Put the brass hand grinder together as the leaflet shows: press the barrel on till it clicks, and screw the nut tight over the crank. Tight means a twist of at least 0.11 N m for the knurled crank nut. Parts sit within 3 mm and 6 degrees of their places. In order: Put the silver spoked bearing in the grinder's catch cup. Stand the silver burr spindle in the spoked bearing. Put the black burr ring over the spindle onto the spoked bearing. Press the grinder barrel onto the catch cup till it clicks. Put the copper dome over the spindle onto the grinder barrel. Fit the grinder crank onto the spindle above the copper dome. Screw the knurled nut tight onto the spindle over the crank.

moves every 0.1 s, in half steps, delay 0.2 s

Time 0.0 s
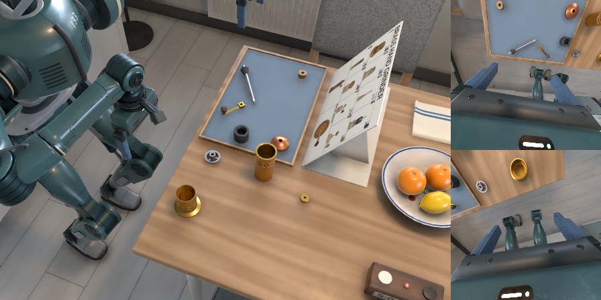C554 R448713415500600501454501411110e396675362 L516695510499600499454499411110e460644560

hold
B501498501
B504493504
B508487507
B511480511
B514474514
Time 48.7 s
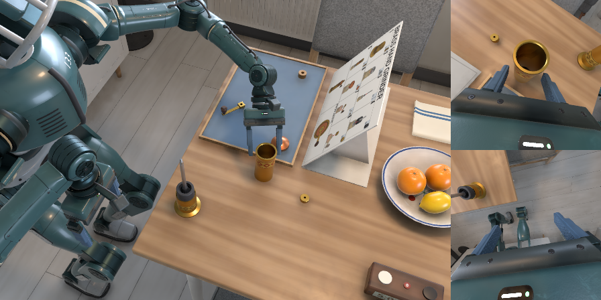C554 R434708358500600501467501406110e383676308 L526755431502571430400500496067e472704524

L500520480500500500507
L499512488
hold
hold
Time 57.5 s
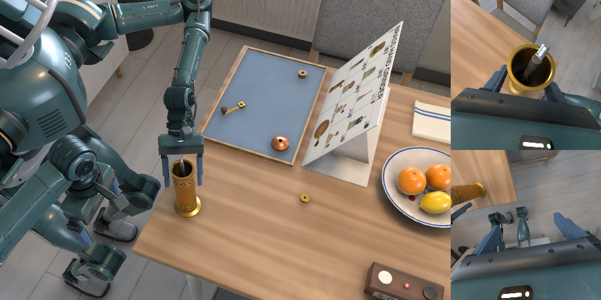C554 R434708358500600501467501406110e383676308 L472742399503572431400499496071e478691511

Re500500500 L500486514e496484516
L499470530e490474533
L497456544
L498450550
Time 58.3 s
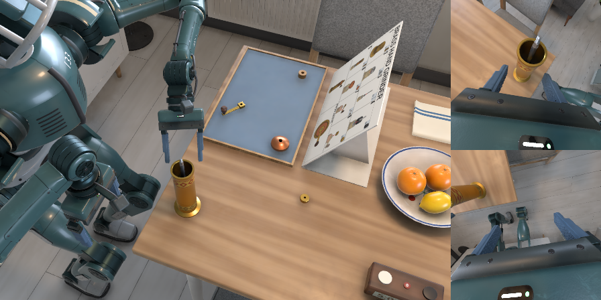C554 R434708358500600501467501406110e383676308 L473731412503573432400499494071e474684523

L600542556534478504500e503488490
L604546556536476506504e508488483
L606546556535474508500e514490469
L606546558537474510505
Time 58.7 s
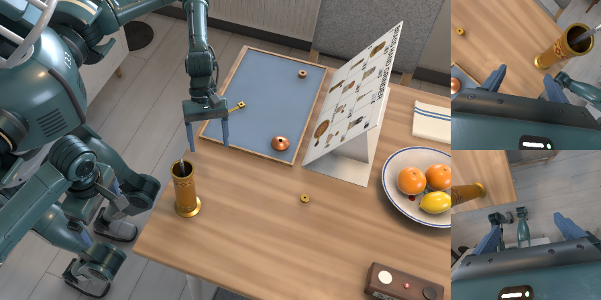C554 R434708358500600501467501406110e383676308 L490736425509585449402499481080e471682527

L604544556537474510500
L600544556535476512500
L595544553531478512500
L589542550527480511500
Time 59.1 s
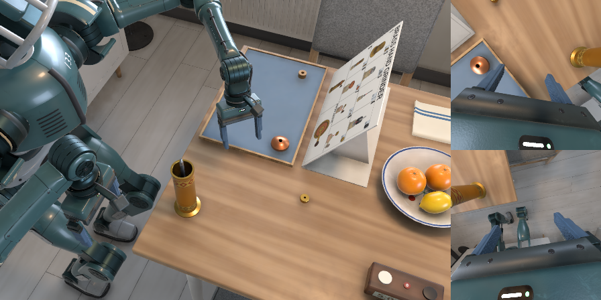C554 R434708358500600501467501406110e383676308 L513745437509596474407498463085e475681520

L583538546523484509500
L578534541519486508504
L561526531513488506500
L540518521509492505497
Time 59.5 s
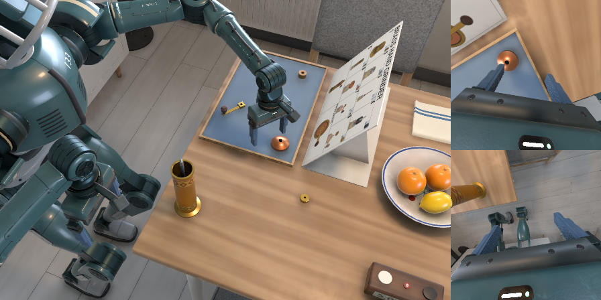C554 R434708358500600501467501406110e383676308 L531753447502600493413498451085e479684508

L521510510506496503500
L511506505
L506502503502500498507
hold
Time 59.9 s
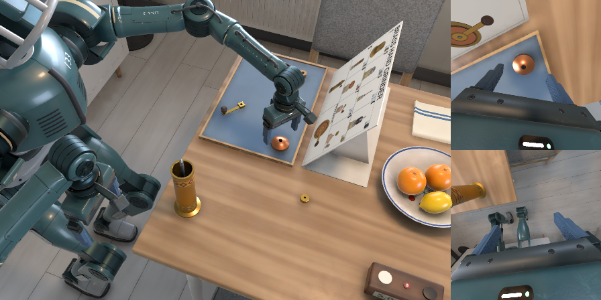C554 R434708358500600501467501406110e383676308 L538757451498600499416498446089e481688498

L502500500
hold
hold
hold
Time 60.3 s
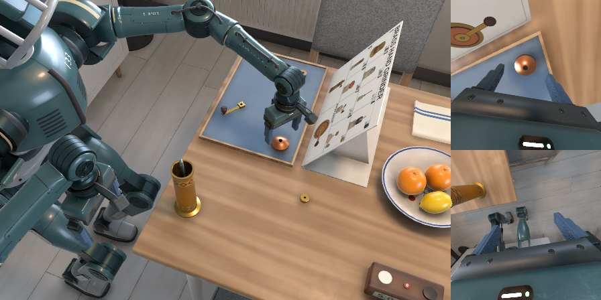C554 R434708358500600501467501406110e383676308 L539757452499600500415499447086e481688498

L500520500500500500488e501504494
L500538502500500500481e501512492
L500546502
L502542502500500500490
L502532500
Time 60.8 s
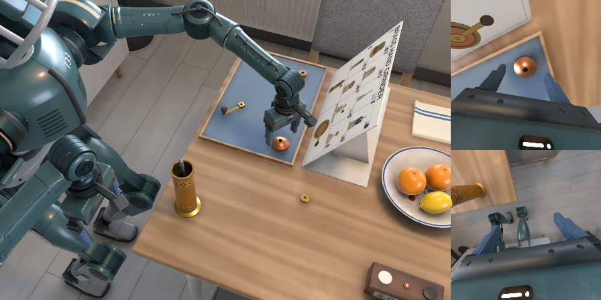C554 R434708358500600501467501406110e383676308 L539761452499600500415499447075e481690497

L500520500
L500508500
hold
hold
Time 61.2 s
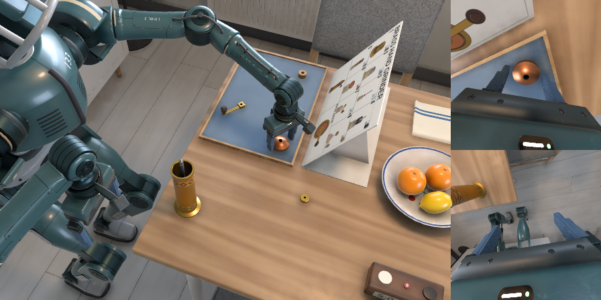C554 R434708358500600501467501406110e383676308 L539768452499600500415499447065e481694496

L500500500500500500478
hold
hold
hold
hold
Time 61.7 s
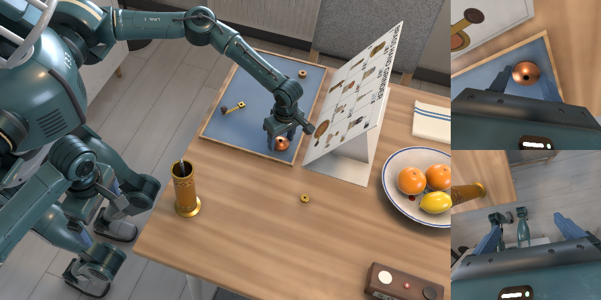C554 R434708358500600501467501406110e383676308 L539768452499600500415499447055e481694496

hold
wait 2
L500478500
L500456500
L500440500
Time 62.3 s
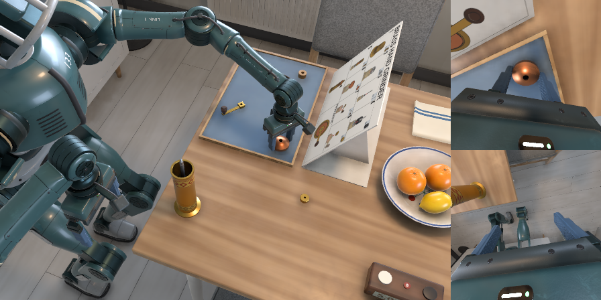C554 R434708358500600501467501406110e383676308 L539768452499600500415499447053e481694496

L500440500
L500456500
L500476498
L500490498
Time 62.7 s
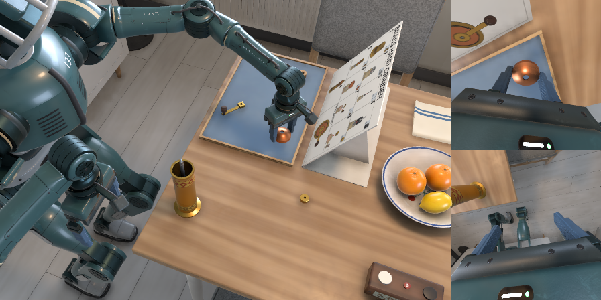C554 R434708358500600501467501406110e383676308 L539756452499600500415499447053e481689498

hold
hold
hold
L483490490e499484506
L464478476
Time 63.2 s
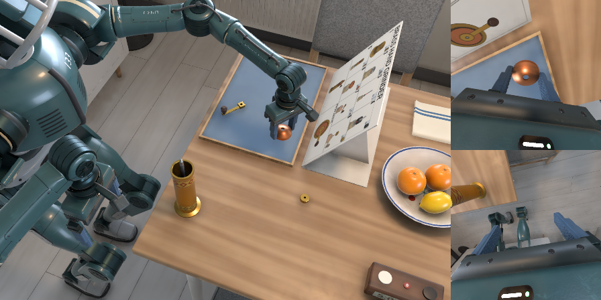C554 R434708358500600501467501406110e383676308 L539754452499600500415499447053e481687498

L444462459
L428452446
L418442438
L412438438e494456495
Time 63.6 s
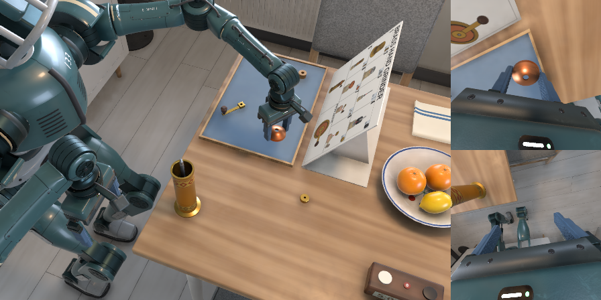C554 R434708358500600501467501406110e383676308 L533750447499600500415499447053e480683500

L411434436500498502500e493454487
L411432436e492454481
L411428436
L413428434
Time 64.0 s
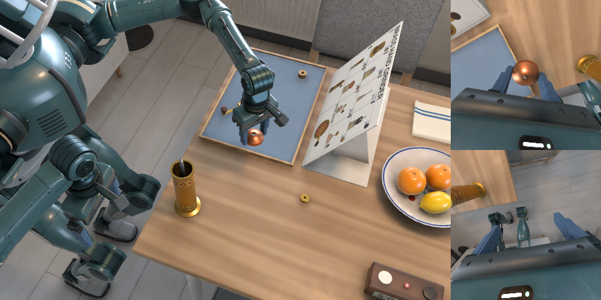C554 R434708358500600501467501406110e383676308 L515737434499600500416499446053e479674500

L413428436
L414428438
L412428438e482452450
L413432436e478452445
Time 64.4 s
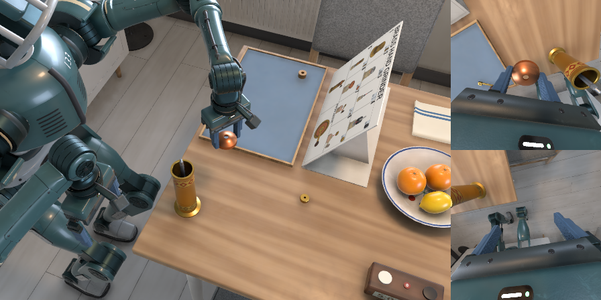C554 R434708358500600501467501406110e383676308 L496723420499600500416499446053e477666493

L416440438e476460443
L428456444e478470445
L454490465
L478520483
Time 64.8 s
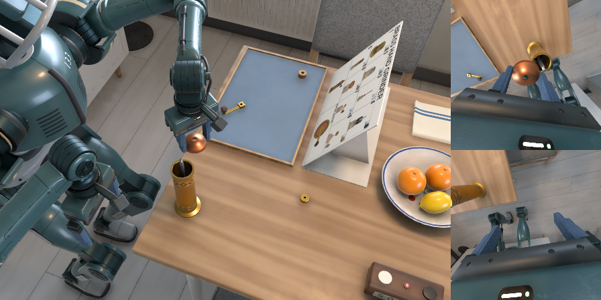C554 R434708358500600501467501406110e383676308 L478708407499600500416499446053e473656482

L494528495
L500518498
hold
hold
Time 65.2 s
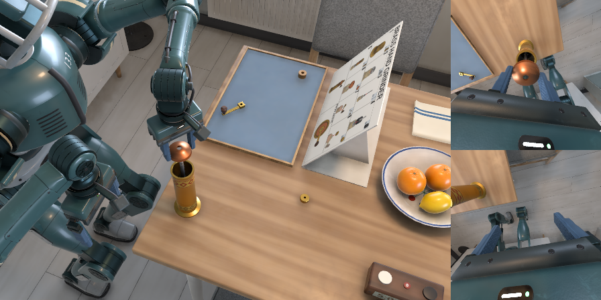C554 R435708358500600501467501406110e383676308 L472710402498600500416499446053e472656477

hold
L500500500
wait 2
L500510498
L500522498502500500500
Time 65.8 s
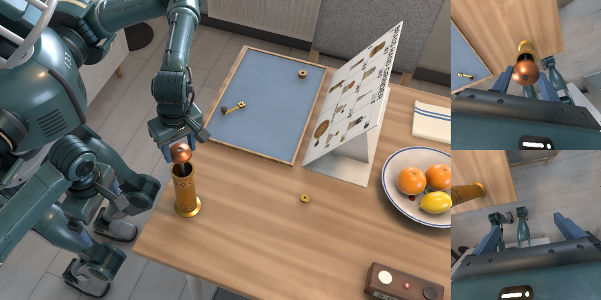C554 R434708358500600501467501406110e383676308 L472711402499600500416499446053e472656477

L500528498
L498526498
L500524500
L500524502
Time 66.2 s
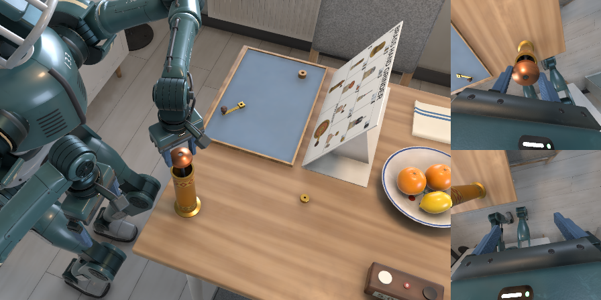C554 R434708358500600501467501406110e383676308 L472715401498600501416499446053e473658476

L500526500
L500526500
L500524500
L500524500
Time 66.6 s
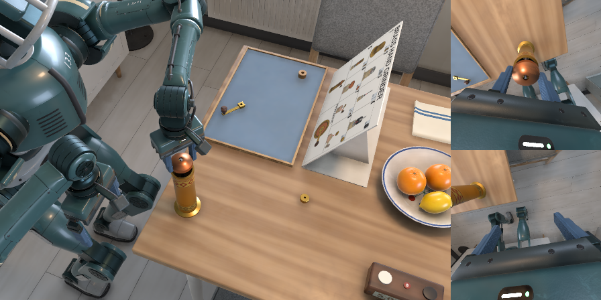C554 R434708358500600501467501406110e383676308 L472721401498600501416499446053e474661476

L500520500
L500514500e500500500
L500506500
hold
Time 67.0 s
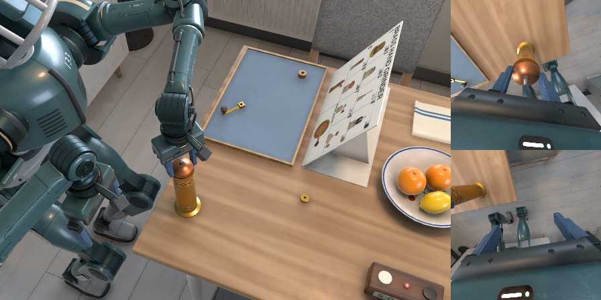C554 R434708358500600501467501406110e383676308 L472725401498600501416499446053e475663476

hold
L500502500500500500515
hold
hold
hold
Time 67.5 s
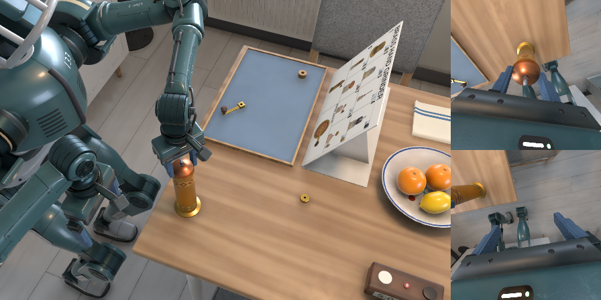C554 R434708358500600501467501406110e383676308 L472726401499600501416499446053e475663476

hold
hold
L500480500
L500456498
L500436498500502500500
